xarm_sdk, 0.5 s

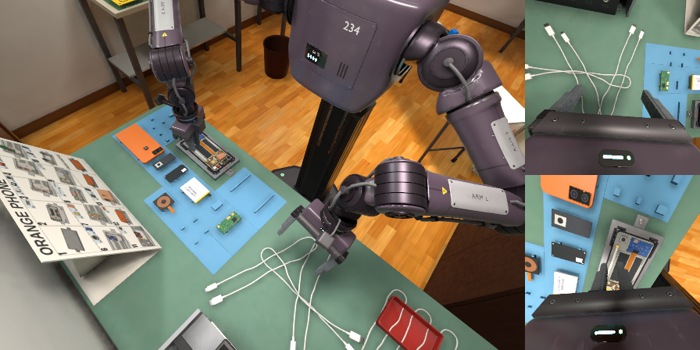R 401 -244 56, 1 1 -100, -92 -40 -1, 18. L 451 223 126, 40 -15 -91, -3 -99 15, 110. Base. Camera 676 269 719, -43 -35 -83, -69 72 6
right.set_servo_cartesian([401.0, -243.6, 56.2, -179.5, 0.3, -66.2])
right.set_gripper_position(138)
left.set_servo_cartesian([450.8, 223.3, 125.8, 170.4, -23.3, 2.1])
left.set_gripper_position(850)
base.move(0.0, 0.0, 0.0)

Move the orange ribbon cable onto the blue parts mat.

right.set_servo_cartesian([365.0, -280.1, 35.8, -179.6, 0.0, -89.0])
left.set_servo_cartesian([450.8, 223.1, 125.7, 170.4, -23.2, 2.1])
base.move(0.0, -0.1, 0.0)
